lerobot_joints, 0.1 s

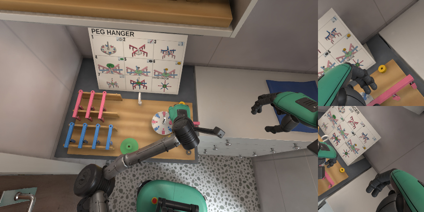R joints 158 35 -133 111 -60 47 -151, 452 -68 348, -1 -1 -100, 87 50 -2, 40, tips 15 19 124, 23 74 125, 7 74 125, -10 41 66, -22 39 60. L joints 42 36 -40 122 26 -99 56, 475 131 138, 0 -3 -100, -99 -13 0, 25, tips 14 -26 124, 24 -67 125, 6 -67 125, -10 -40 66, -21 -39 59. Torso joints 322. Base. Camera 256 215 747, 40 2 -92, 18 -98 6
{"right_j1.pos": 157.9, "right_j2.pos": 35.5, "right_j3.pos": -133.1, "right_j4.pos": 111.2, "right_j5.pos": -59.7, "right_j6.pos": 46.7, "right_j7.pos": -151.1, "right_grip.pos": 42, "right_thumb_x.pos": 15.1, "right_thumb_y.pos": 19.1, "right_thumb_z.pos": 124.4, "right_index_x.pos": 23.4, "right_index_y.pos": 74.4, "right_index_z.pos": 125.5, "right_middle_x.pos": 6.7, "right_middle_y.pos": 74.0, "right_middle_z.pos": 125.3, "right_ring_x.pos": -10.1, "right_ring_y.pos": 40.6, "right_ring_z.pos": 66.3, "right_little_x.pos": -21.8, "right_little_y.pos": 38.9, "right_little_z.pos": 59.9, "left_j1.pos": 41.7, "left_j2.pos": 36.1, "left_j3.pos": -39.8, "left_j4.pos": 121.8, "left_j5.pos": 26.5, "left_j6.pos": -99.5, "left_j7.pos": 55.8, "left_grip.pos": 26, "left_thumb_x.pos": 14.4, "left_thumb_y.pos": -26.4, "left_thumb_z.pos": 124.2, "left_index_x.pos": 23.8, "left_index_y.pos": -66.7, "left_index_z.pos": 125.1, "left_middle_x.pos": 5.9, "left_middle_y.pos": -66.6, "left_middle_z.pos": 124.7, "left_ring_x.pos": -9.7, "left_ring_y.pos": -40.1, "left_ring_z.pos": 66.0, "left_little_x.pos": -21.3, "left_little_y.pos": -39.0, "left_little_z.pos": 59.3, "t1.pos": 321.7, "forward.pos": 0.0, "left.pos": 0.0, "turn_left.pos": 0.0}

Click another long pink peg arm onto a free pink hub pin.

{"right_j1.pos": 157.9, "right_j2.pos": 35.3, "right_j3.pos": -133.1, "right_j4.pos": 111.2, "right_j5.pos": -59.7, "right_j6.pos": 46.7, "right_j7.pos": -151.0, "right_grip.pos": 41, "right_thumb_x.pos": 15.2, "right_thumb_y.pos": 19.0, "right_thumb_z.pos": 124.4, "right_index_x.pos": 23.6, "right_index_y.pos": 73.8, "right_index_z.pos": 125.6, "right_middle_x.pos": 6.8, "right_middle_y.pos": 74.2, "right_middle_z.pos": 125.3, "right_ring_x.pos": -10.2, "right_ring_y.pos": 40.9, "right_ring_z.pos": 66.2, "right_little_x.pos": -21.5, "right_little_y.pos": 38.9, "right_little_z.pos": 60.0, "left_j1.pos": 44.6, "left_j2.pos": 37.8, "left_j3.pos": -35.2, "left_j4.pos": 122.3, "left_j5.pos": 32.9, "left_j6.pos": -101.2, "left_j7.pos": 50.5, "left_grip.pos": 26, "left_thumb_x.pos": 14.1, "left_thumb_y.pos": -26.7, "left_thumb_z.pos": 124.1, "left_index_x.pos": 23.8, "left_index_y.pos": -66.6, "left_index_z.pos": 125.1, "left_middle_x.pos": 6.0, "left_middle_y.pos": -66.6, "left_middle_z.pos": 124.7, "left_ring_x.pos": -9.7, "left_ring_y.pos": -39.9, "left_ring_z.pos": 66.0, "left_little_x.pos": -20.7, "left_little_y.pos": -39.1, "left_little_z.pos": 59.0, "t1.pos": 321.7, "forward.pos": 0.0, "left.pos": 0.0, "turn_left.pos": 0.0}
